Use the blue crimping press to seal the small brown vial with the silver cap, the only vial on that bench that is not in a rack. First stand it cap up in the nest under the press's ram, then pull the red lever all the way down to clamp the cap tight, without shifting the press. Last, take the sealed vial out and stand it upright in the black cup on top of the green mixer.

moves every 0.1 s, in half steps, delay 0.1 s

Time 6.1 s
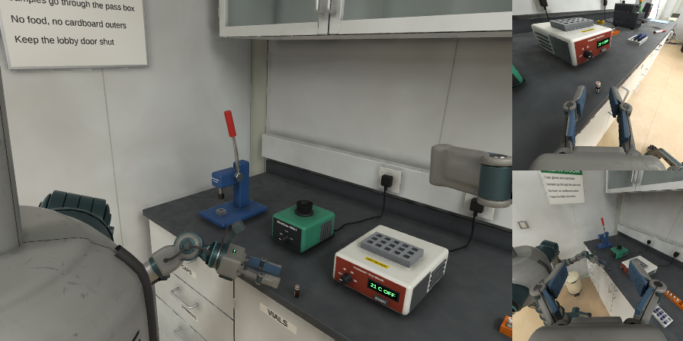C518 R541517311468511594594497533096e541586242 L512630438595529489488500401040e393644414

L540520493501500502500
L542520493
L536518494
L526516497
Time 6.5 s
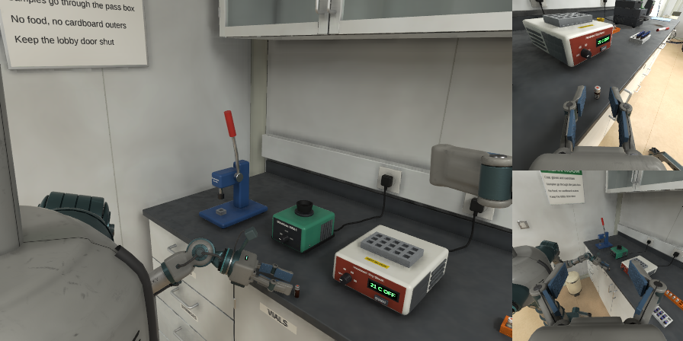C518 R541517311468511594594497533096e541586242 L520635436595530489488500401040e400647414

L514508498
hold
hold
hold
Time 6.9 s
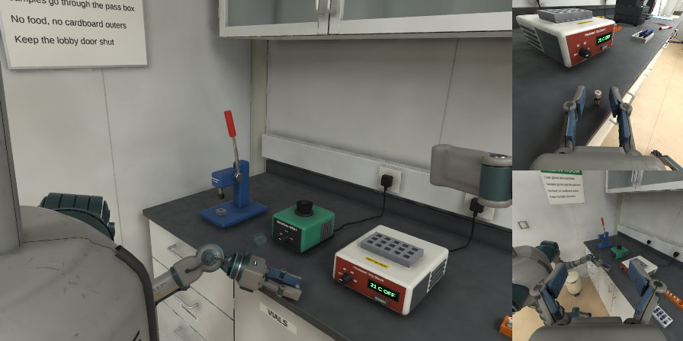C518 R541517311468511594594497533096e541586242 L524637436595530489488500401040e403648414

L498498499500502500460
hold
hold
L498496501
hold
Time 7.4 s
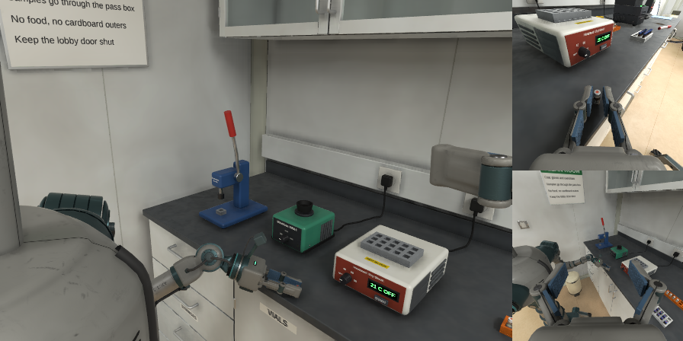C518 R541517311468511594594497533096e541586242 L524637436595530488487500401011e403648414

hold
L498486501
L496466501
L488448510
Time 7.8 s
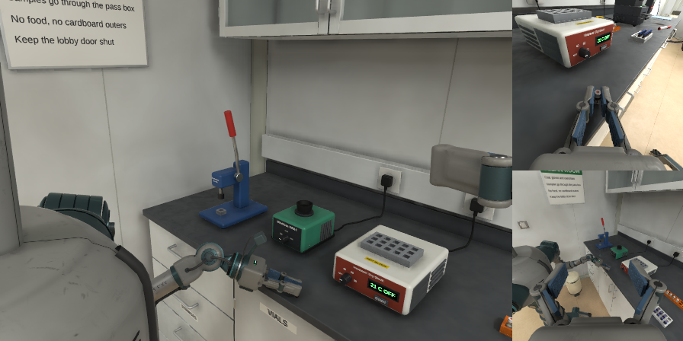C518 R541517311468511594594497533096e541586242 L524636436595530488487500401010e403648415

L475436523498500499500
L463440537498498499500
L451456549499496498500
L445470557499488498500e471490500
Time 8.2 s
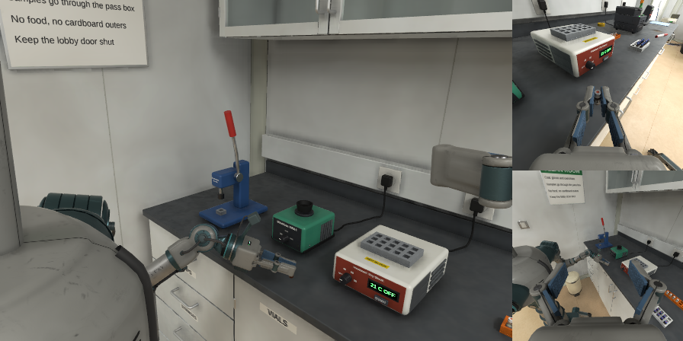C518 R541517311468511594594497533096e541586242 L519624441595530489488500401010e402645421

L444480559500474500500e473502478
L441488564500466500500
L433492573500466500500
L428494578500470500500
